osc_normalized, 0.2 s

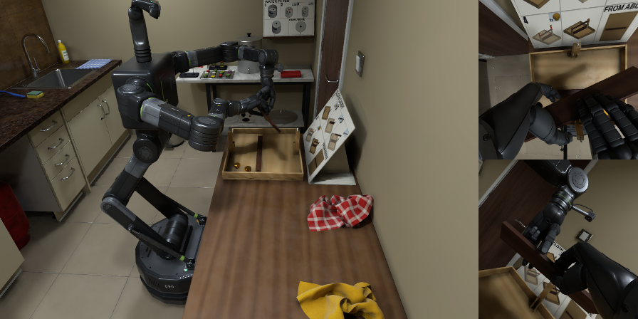R 479 56 226, 60 35 -72, 60 39 70, 4, tips 16 35 124, 22 55 126, 4 53 125, -13 50 121, -27 50 109. L 459 112 225, -55 -46 -69, -60 -36 72, 75, tips 15 -2 124, 24 -92 125, 6 -92 125, -10 -40 66, -21 -39 59. Base. Camera 540 -1289 833, -11 84 -54, 99 11 -4

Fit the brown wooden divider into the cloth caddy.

[0.000, 0.000, 0.000, 0.000, 0.000, 0.000, 1.00, 0.000, 0.000, 0.000, 0.000, -0.008, 0.001, 0.000, 0.000, 0.000, 0.002, 0.008, 0.005, 0.000, 0.000, 0.000, 0.011, 0.009, 0.011, 0.000, 0.000, 0.000, -0.56, 0.000, 0.000, 0.000, 0.000, 0.000, 0.000, 0.000, 0.000, 0.000, 0.000, 0.000, 0.000, 0.000, 0.000, 0.000, 0.000, 0.000, 0.000]
